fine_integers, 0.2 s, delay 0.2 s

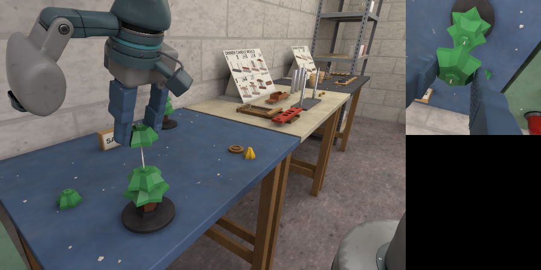R 423 320 979, 37 7 -93, -22 98 -2, 45. Camera 66 435 1125, 73 -56 -38, -61 -79 1
42297,32018,97883,-3074,27363,379,4509

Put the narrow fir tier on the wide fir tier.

42231,31912,93535,-3076,27353,404,4070
